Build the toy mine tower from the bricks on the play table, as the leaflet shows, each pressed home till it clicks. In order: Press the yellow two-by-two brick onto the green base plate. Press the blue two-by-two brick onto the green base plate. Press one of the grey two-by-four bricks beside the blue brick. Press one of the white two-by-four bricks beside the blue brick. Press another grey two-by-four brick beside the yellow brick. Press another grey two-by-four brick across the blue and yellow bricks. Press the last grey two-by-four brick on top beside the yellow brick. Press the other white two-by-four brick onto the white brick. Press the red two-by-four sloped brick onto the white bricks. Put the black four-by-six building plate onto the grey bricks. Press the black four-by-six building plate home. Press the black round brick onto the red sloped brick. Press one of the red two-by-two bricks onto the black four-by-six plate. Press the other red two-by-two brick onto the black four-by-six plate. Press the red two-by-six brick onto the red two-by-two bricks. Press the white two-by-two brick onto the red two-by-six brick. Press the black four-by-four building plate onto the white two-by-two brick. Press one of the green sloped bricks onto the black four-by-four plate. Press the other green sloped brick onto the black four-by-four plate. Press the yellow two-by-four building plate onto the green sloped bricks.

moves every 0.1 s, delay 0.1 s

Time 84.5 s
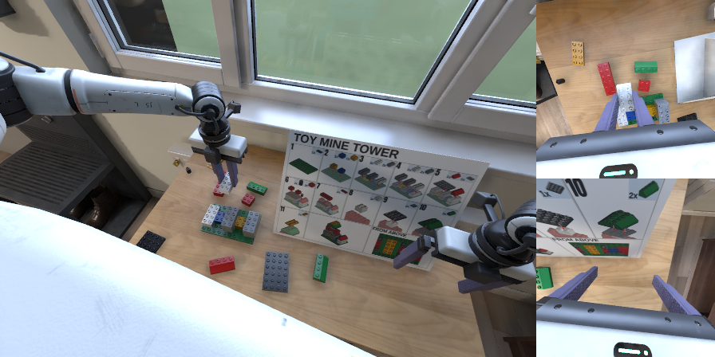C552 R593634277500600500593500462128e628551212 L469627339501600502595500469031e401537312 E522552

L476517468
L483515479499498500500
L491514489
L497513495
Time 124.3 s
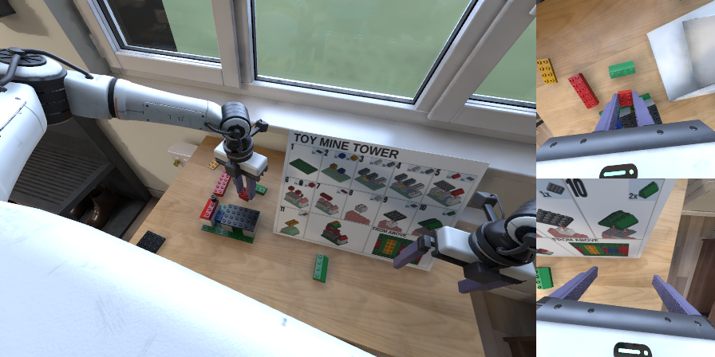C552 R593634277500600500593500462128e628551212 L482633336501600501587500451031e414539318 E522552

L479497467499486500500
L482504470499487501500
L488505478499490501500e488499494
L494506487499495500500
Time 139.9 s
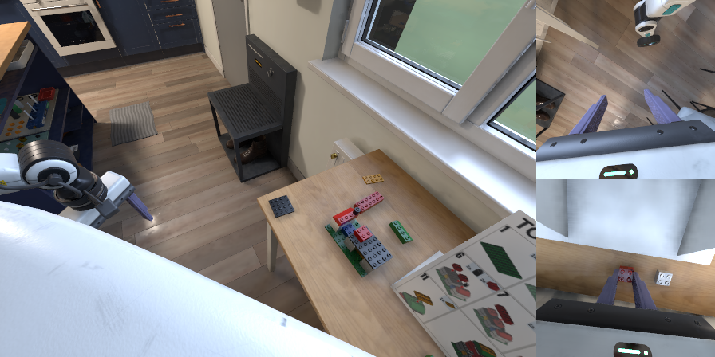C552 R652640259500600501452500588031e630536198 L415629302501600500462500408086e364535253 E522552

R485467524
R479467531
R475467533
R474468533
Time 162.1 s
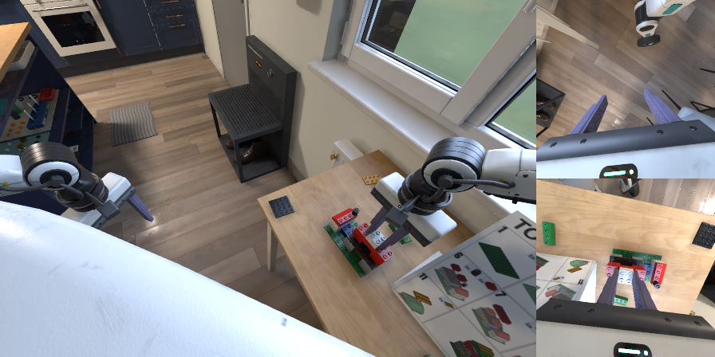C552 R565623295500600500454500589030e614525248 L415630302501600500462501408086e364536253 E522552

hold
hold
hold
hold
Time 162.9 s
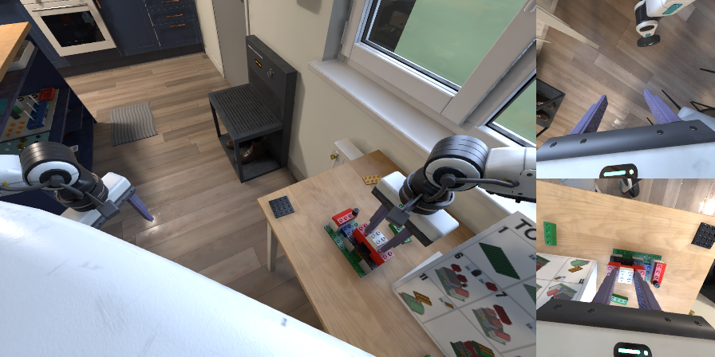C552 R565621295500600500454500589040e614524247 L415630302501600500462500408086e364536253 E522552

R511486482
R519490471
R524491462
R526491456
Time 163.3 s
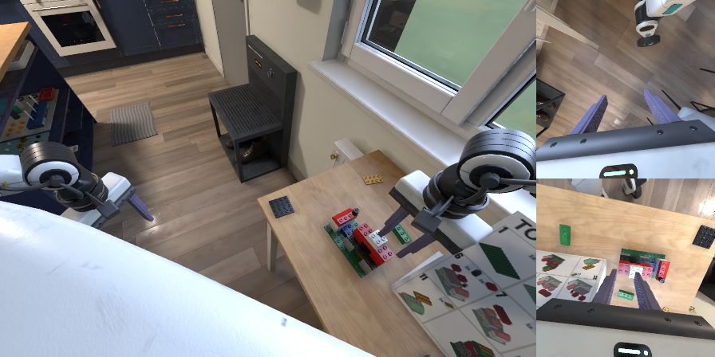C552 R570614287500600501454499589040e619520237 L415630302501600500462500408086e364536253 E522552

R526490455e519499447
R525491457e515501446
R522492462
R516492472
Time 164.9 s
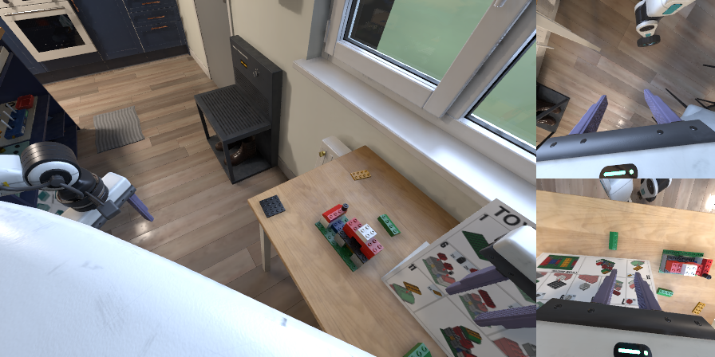C552 R586607259500600500454500589040e630523201 L415630302501600500462500408086e364536253 E522552

R501500500 B503500438
B502500432
R500500499 B502500428
R500500499 L501500500 B503499425
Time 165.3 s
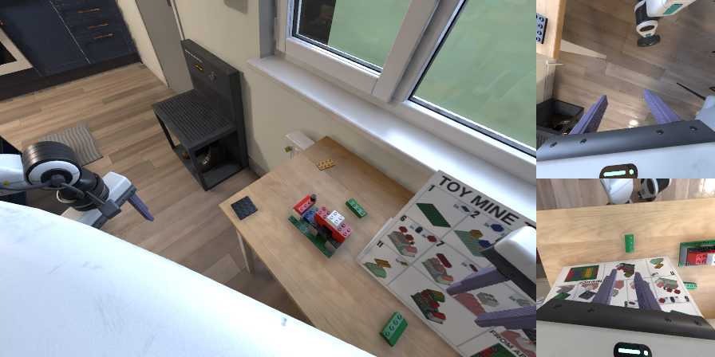C552 R586607259500600500454500589040e630523200 L415630302501600500462500408086e364536253 E522552

B504499424
B503500424
B503500426
B503500430
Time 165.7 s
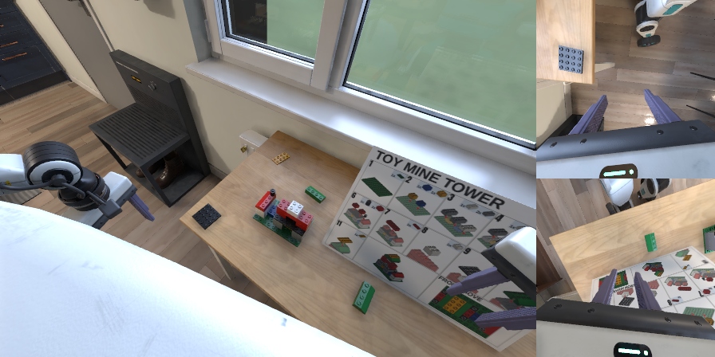C552 R586607258500600500454500589040e630523200 L415630303501600500462500408086e364536254 E522552

B502500435
B502500441
B502500449
L499500500 B502500458
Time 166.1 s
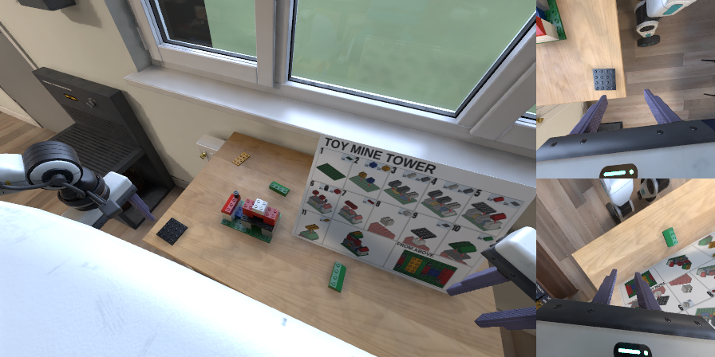C552 R586607259500600500454499589040e630523200 L415630303501600500462500408086e364536254 E522552

L499500500 B501500468
B501500478
R499500501 B501500489
L499500499
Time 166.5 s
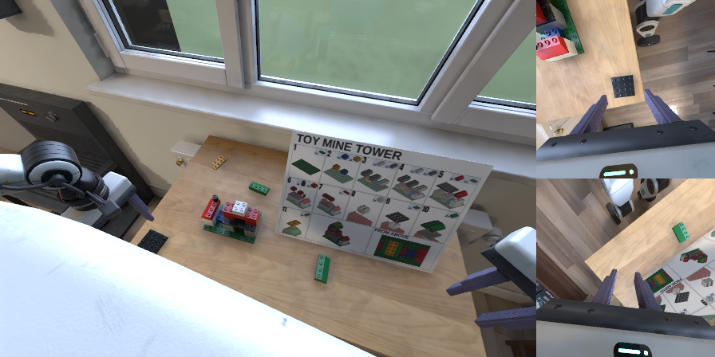C552 R586607259500600500454499589040e630523200 L415630303501600500462500408086e364536254 E522552

hold
hold
hold
hold
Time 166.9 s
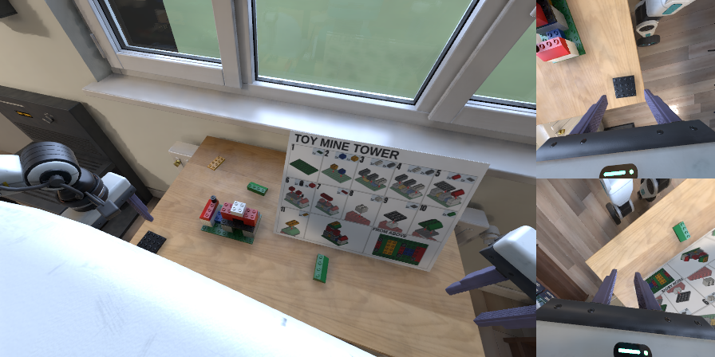C552 R586607259500600500454500589040e630523201 L415630302501600500462500408086e364535253 E522552

L503512500
L506524500
L504528500499501501500
L501527500
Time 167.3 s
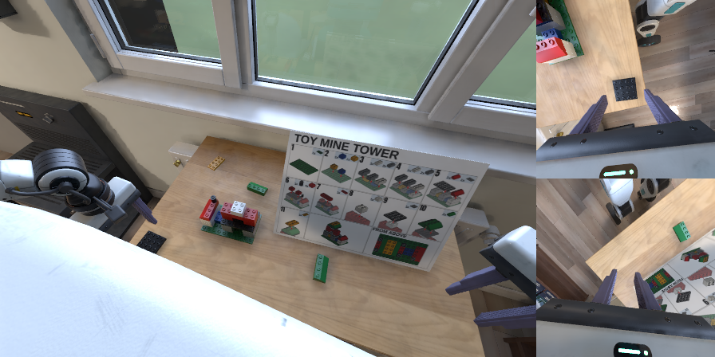C552 R586607259500600500454500589040e630523201 L416636302501600500462500408086e365535258 E522552

L500523500
L500518499
L500510499
hold
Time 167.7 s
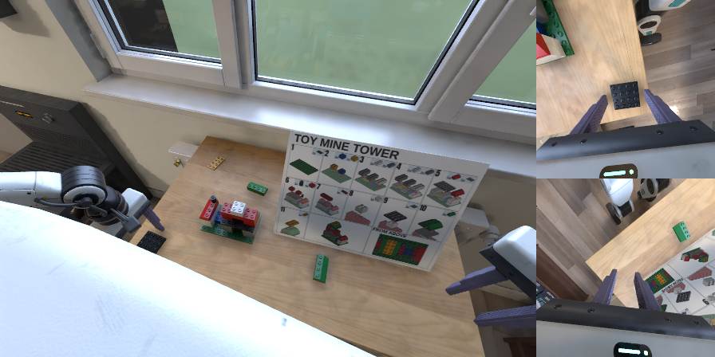C552 R586607259500600500454500589040e630523201 L417646302500600499461499408086e367536266 E522552

hold
L500499500501500500465
hold
hold
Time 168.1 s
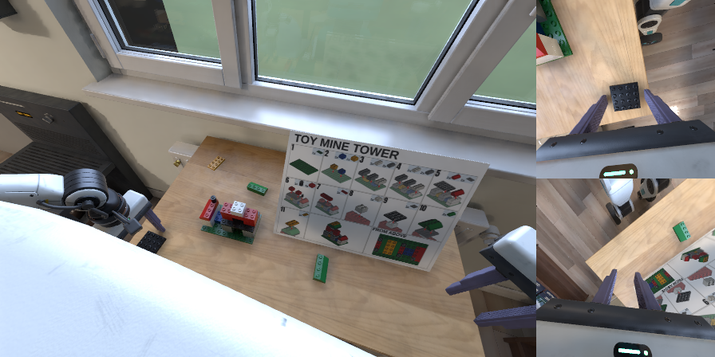C552 R586607259500600500454500589040e630523201 L417647302500600500461500408086e367536266 E522552

hold
hold
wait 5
L501500501
hold
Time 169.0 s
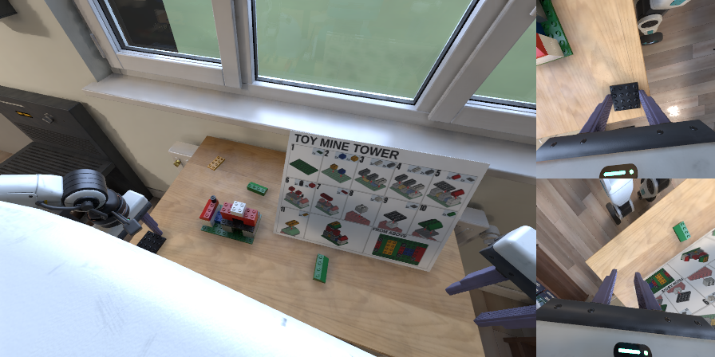C552 R586607259500600500454500589040e630523201 L416647302500600500461500408063e367536266 E522552

hold
hold
L501489501500501500500
L505478502499503500500
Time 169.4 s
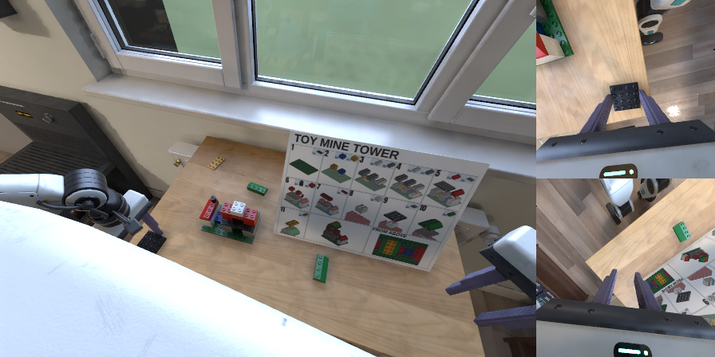C552 R586607259500600500454500589040e630523201 L417647302500600500461500408063e367536266 E522552

L515474504499510500500
L527475507500518500500
L537476509500525500500
L542475509500528500500
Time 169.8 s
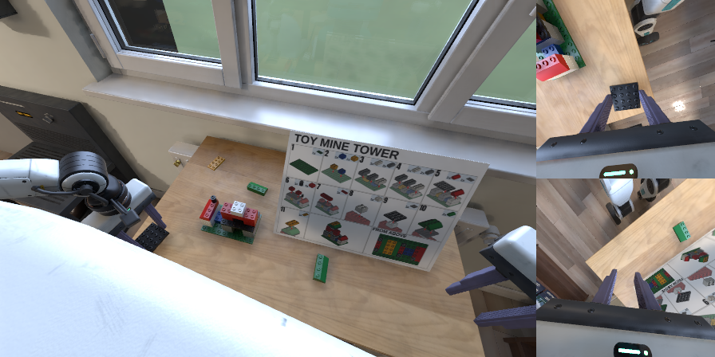C552 R586607259500600500454500589040e630523201 L424636304500600500447500415063e367536267 E522552

L543475509500529500500
L542476510500529500500
L543476512499529500500
L545475513499529500500
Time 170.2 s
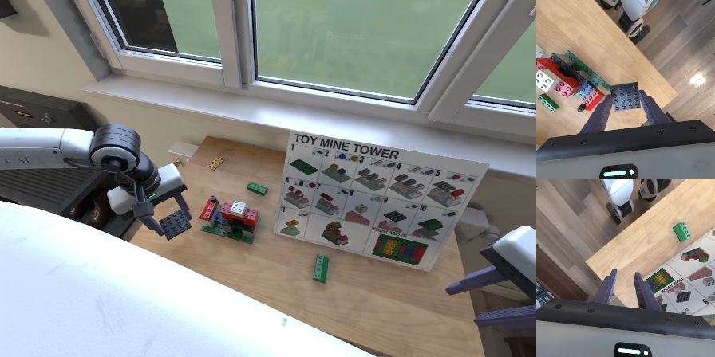C552 R586607259500600500454500589040e630523201 L442625308500600500416500446063e374536284 E522552

L546476511500529499500
Re500501500 L545480509500529499500e535490537
L544491509500528499500
L543501509500527499500
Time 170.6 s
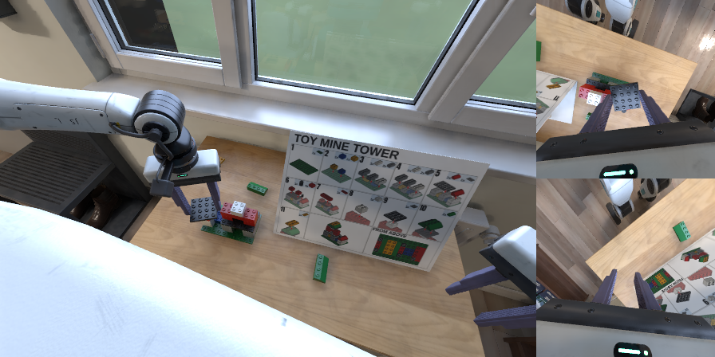C552 R586607259500600500454500589040e630523201 L462615313499600499401499489063e389533303 E522552

L535505508500523500500
L525504507501516500500
L514505504501509499500
L506506501500504499500
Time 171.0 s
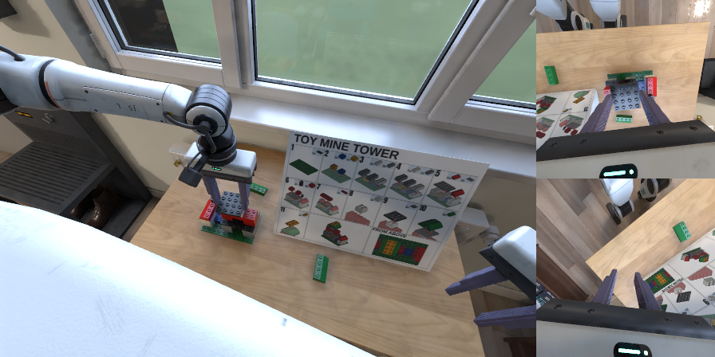C552 R586607259500600500454500589040e630523201 L478616316499600499403499524063e405533314 E522552

hold
hold
hold
L501502500
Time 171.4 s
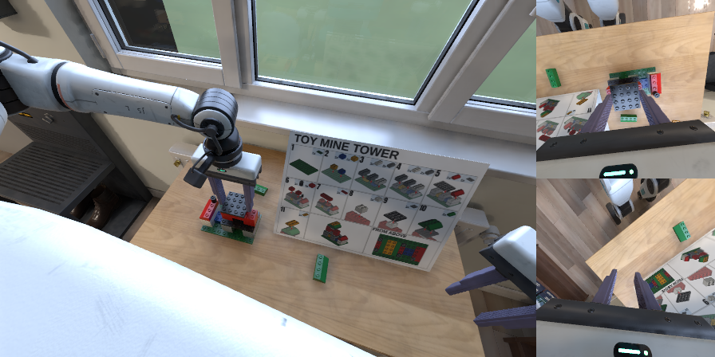C552 R586607259500600500454500589040e630523201 L479617316499600499404500527063e406534315 E522552

L503503500501500500500
hold
hold
hold
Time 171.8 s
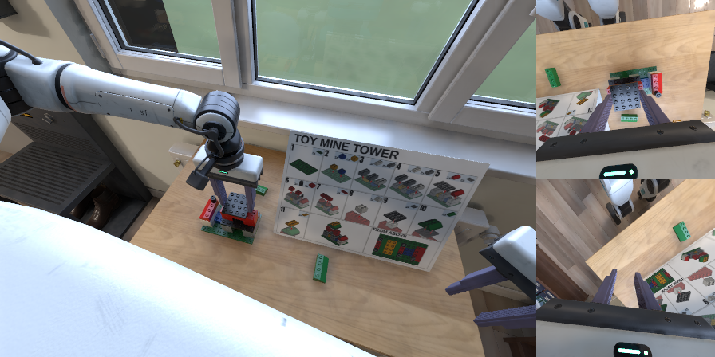C552 R586607259500600500454500589040e630523201 L480618316499600500404499527063e407534315 E522552

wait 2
L500502500
L501503500
L501504499
L500506499
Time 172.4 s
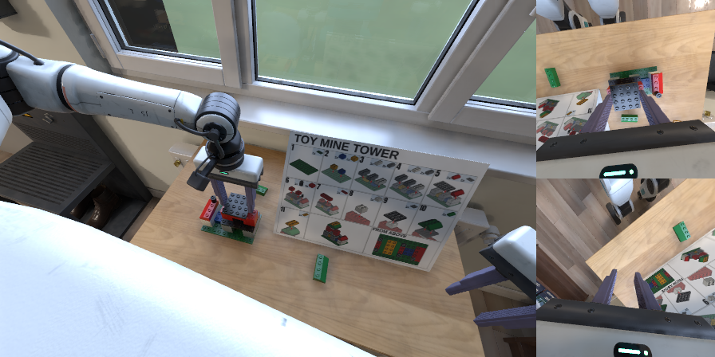C552 R586607259500600500454500589040e630523201 L480619316499600500404499527063e407534315 E522552

L500508500
L500509500
hold
L500509500499500499500
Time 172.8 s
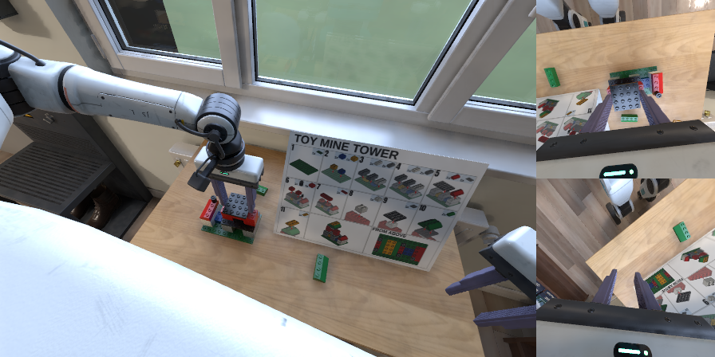C552 R586607259500600500454500589040e630523201 L481619317499600501404499527063e407535316 E522552

hold
hold
L500505500
L500501500
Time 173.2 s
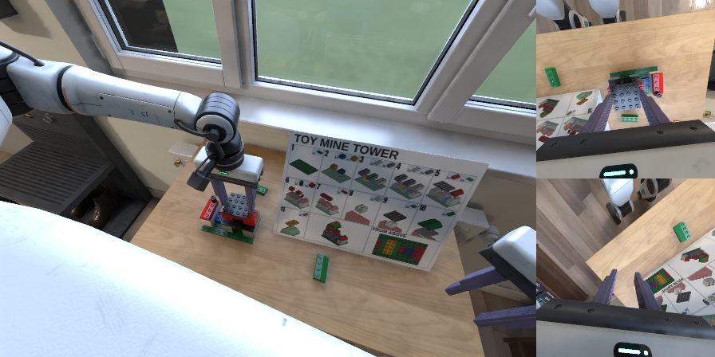C552 R586607259500600500454500589040e630523201 L480619317500600500404500527063e407535315 E522552

L500500499
hold
L499500498
L498500498
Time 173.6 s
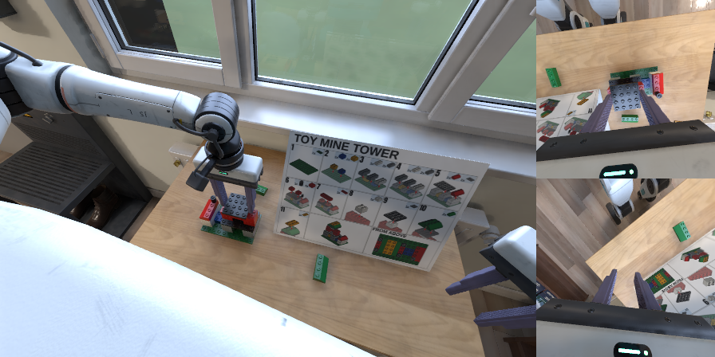C552 R586607259500600500454500589040e630523201 L480619316500600500404500527063e407535315 E522552

L499500499
L501500500
L502500501
L502500502
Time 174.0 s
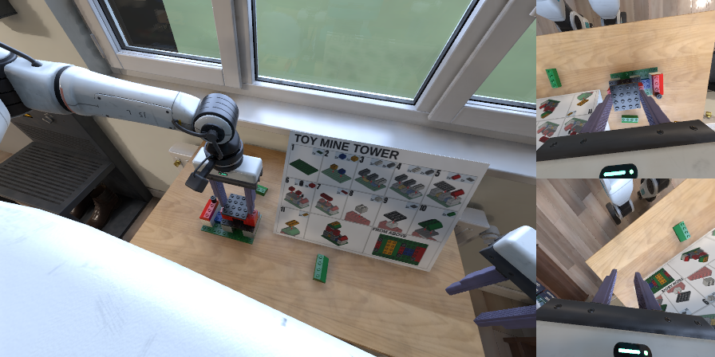C552 R586607259500600500454500589040e630523201 L480619316500600500404500527063e406535315 E522552

L501501502
L500501502
L499500501
L499501500
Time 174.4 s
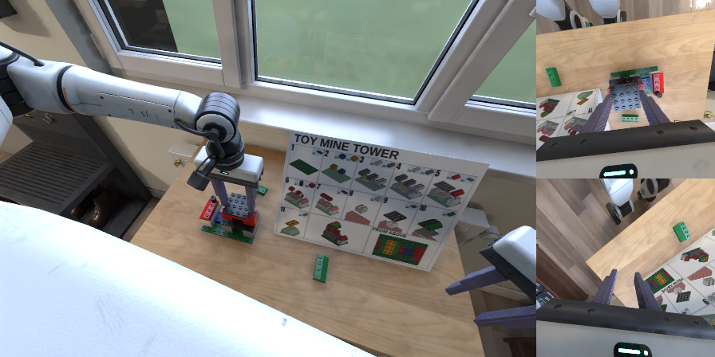C552 R586607259500600500454500589040e630523201 L481619317500600500404500527063e407535315 E522552

L499503500
L499506500
L500508500
L500509500
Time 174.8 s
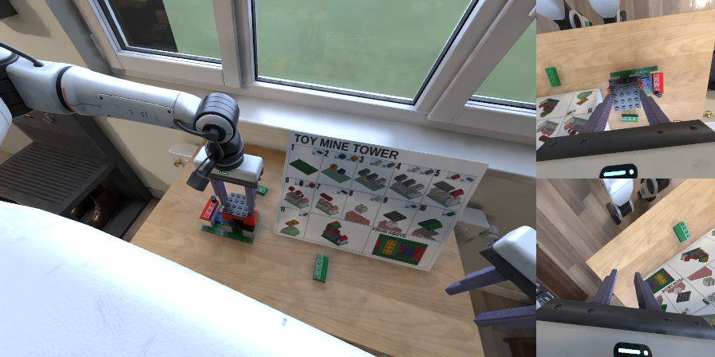C552 R586607259500600500454500589040e630523201 L481619317500600500404500527063e407535315 E522552

L500510500
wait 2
L500505499
L500502499e501497501
L499501500
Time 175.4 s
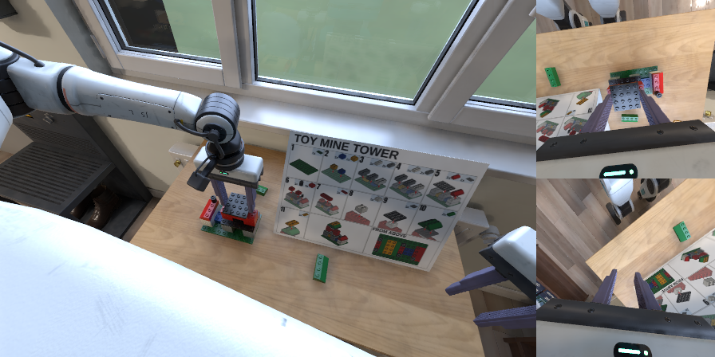C552 R586607259500600500454500589040e630523201 L481619317500600500404500527063e407535315 E522552

L498501500
L499501498
L501501497
L500501498
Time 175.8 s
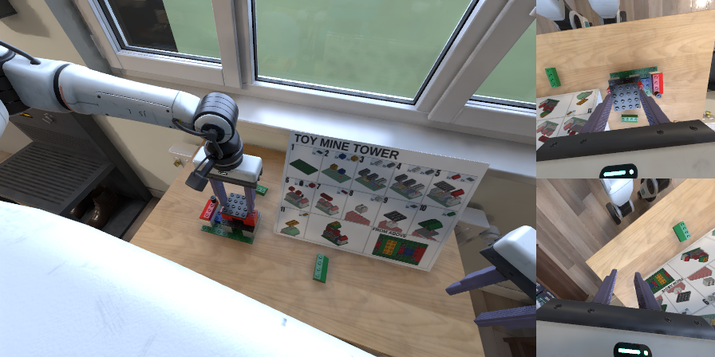C552 R586607259500600500454500589040e630523201 L480619316500600500404500527063e407534315 E522552

L498501500
L499501499
L500501498
L501500499
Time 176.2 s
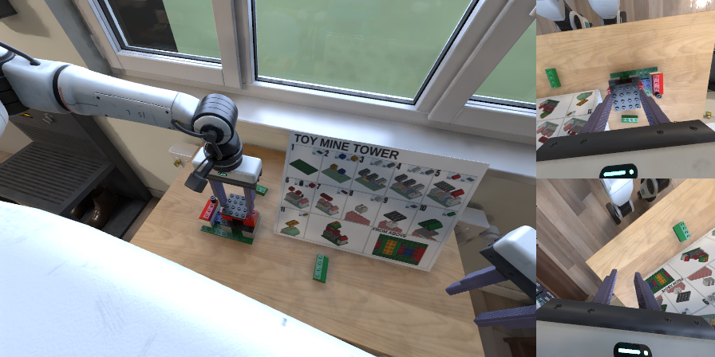C552 R586607259500600500454500589040e630523201 L480619316500600500404500527063e406534315 E522552

L501500501
hold
L501501500
L500503500
L500505500
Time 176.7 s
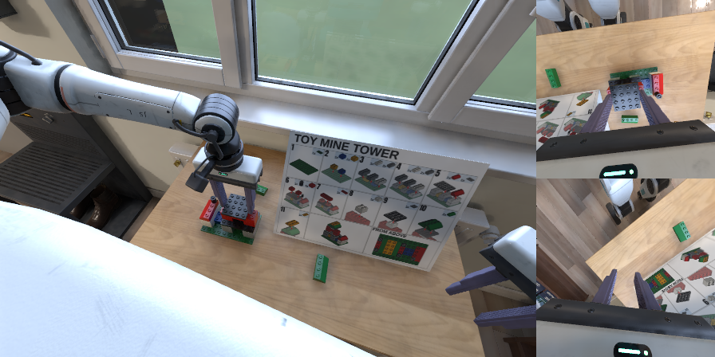C552 R586607259500600500454500589040e630523201 L480619316500600500404500527063e407534315 E522552

L500506500
L500508500
hold
hold
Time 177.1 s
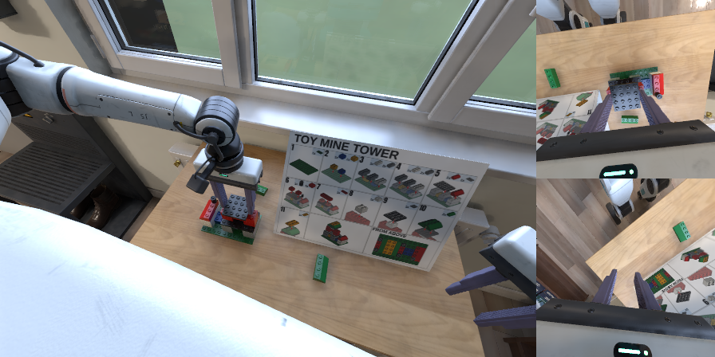C552 R586607259500600500454500589040e630523201 L480620316500600500404500527063e407534315 E522552

hold
L500503500
L500500501500500500514
L500500501500500500510
hold
L500500500
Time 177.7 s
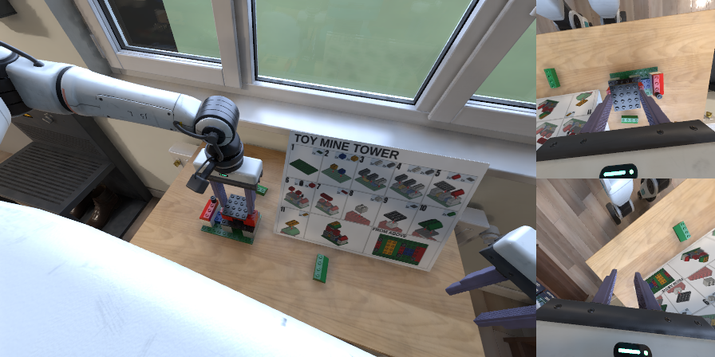C552 R586607259500600500454500589040e630523201 L480620316500600500404500527063e407534315 E522552

hold
hold
L500499500
L500492499
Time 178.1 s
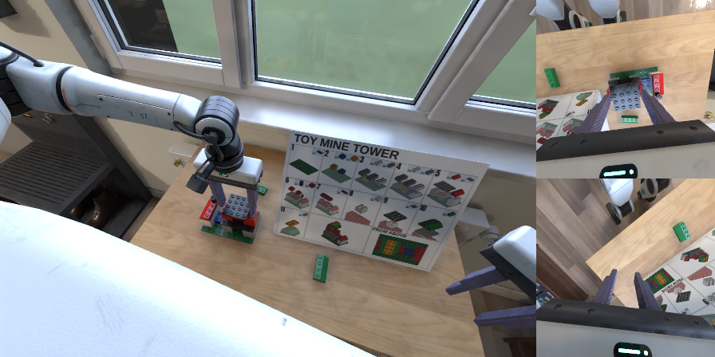C552 R586607259500600500454500589040e630523201 L480620316500600500404500527073e407534315 E522552

L500485500
L501486507
L505491516500502500513
L510495530499505500500
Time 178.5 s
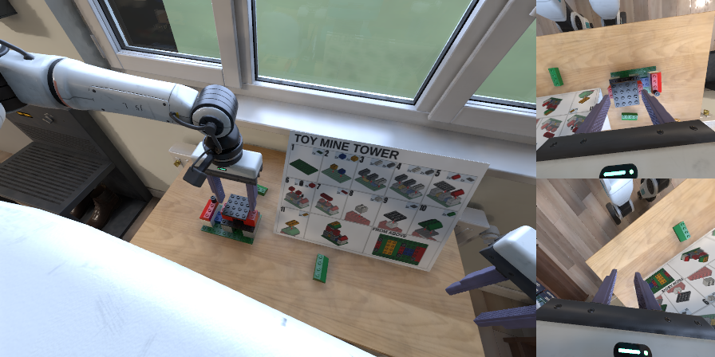C552 R586607259500600500454500589040e630523201 L480615317500600500404500527073e406533315 E522552

L514499542499507501500
L514512543500507501500
L513525538501506500500e523508509
L511534534501506500500
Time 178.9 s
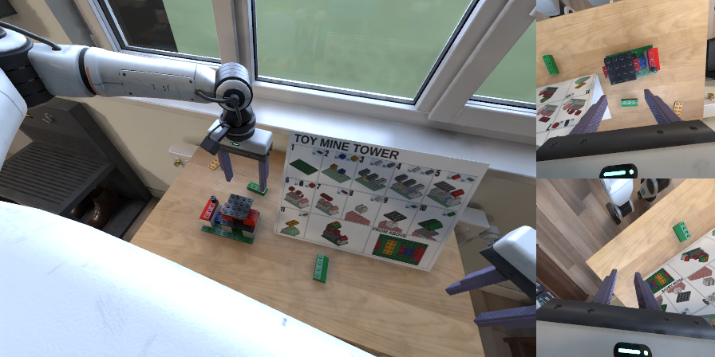C552 R586607259500600500454500589040e630523201 L486616333499600499407500536086e414533318 E522552

L511539532501506499500
L508542525501504499500
L505539518501502500500
L503524509501501500500
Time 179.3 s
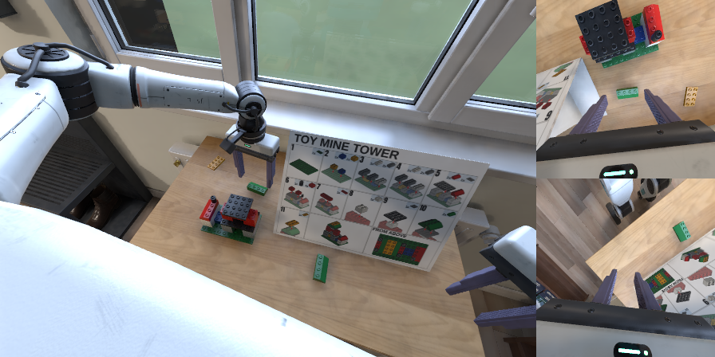C552 R586607259500600500454500589040e630523201 L491632347500600499410500543086e424541321 E522552

L501508502
L500501500
hold
L500502500
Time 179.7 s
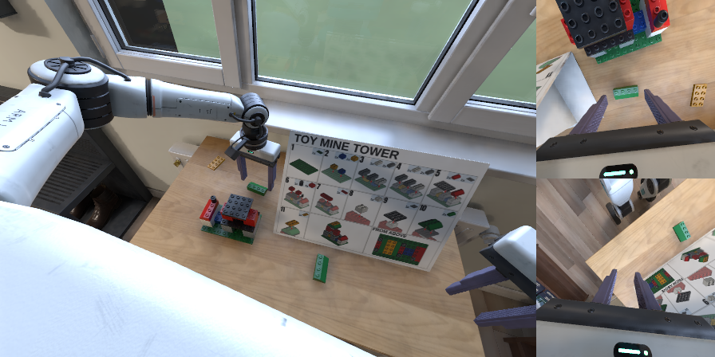C552 R586607259500600500454500589040e630523201 L491638349500600499410500544086e427544321 E522552

L499509499
L498516499
L499518499
L500516500
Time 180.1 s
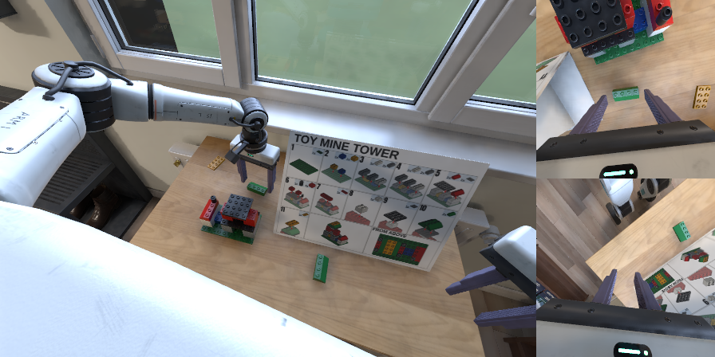C552 R586607259500600500454500589040e630523201 L491642349500600499410500544086e427546321 E522552

L500509500
hold
hold
L500500500501500500465
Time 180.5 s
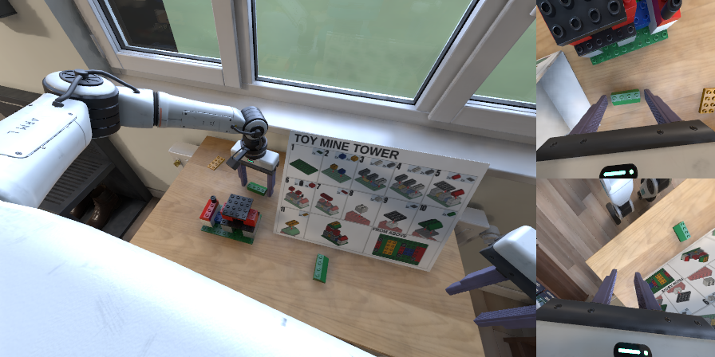C552 R586607259500600500454500589040e630523201 L491646349500600499410500544086e428548321 E522552

hold
hold
hold
hold
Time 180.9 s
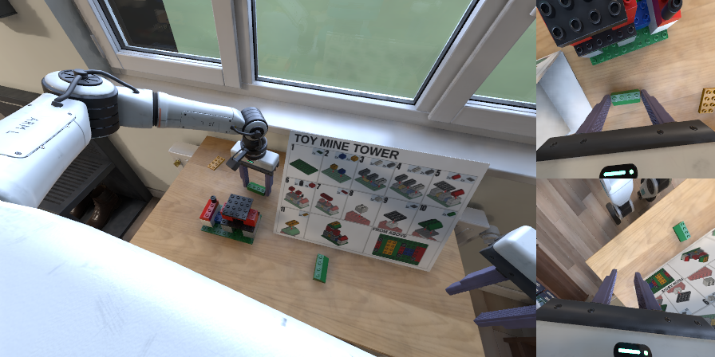C552 R586607259500600500454500589040e630523201 L491646349500600500410500544063e428548321 E522552

hold
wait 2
L499485500500499500500
L499470499500496500500
L496466493499488500500
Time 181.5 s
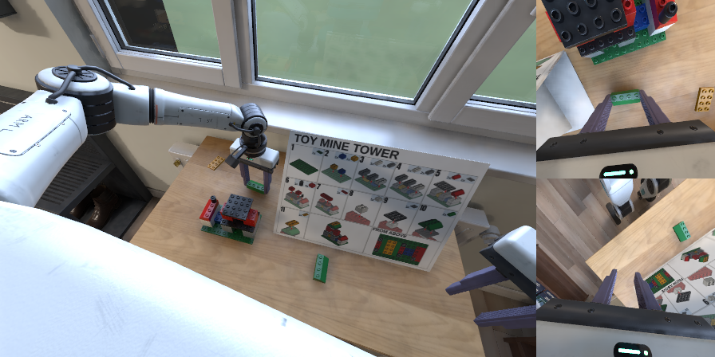C552 R586607259500600500454500589040e630523201 L491641349500600501409500543063e427546321 E522552

L493468487499481500500
L493468484499475500500
L493468483499471500500e486483497
L492468482499470500500e485482496
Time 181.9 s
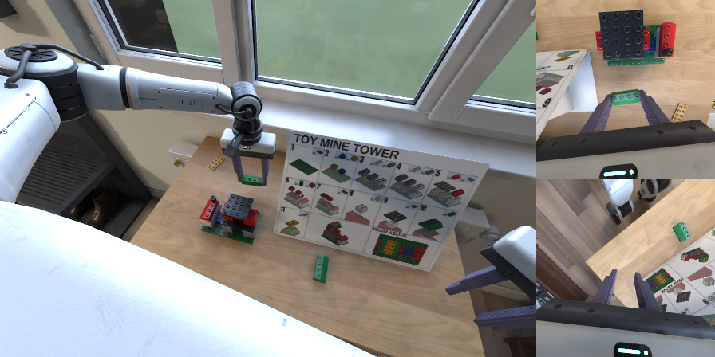C552 R586607259500600500454500589040e630523201 L488627343500600500401500512063e420539320 E522552

L491469481499470501500
L491472480499469501500
L492477480500469500500
L492489481500469500500
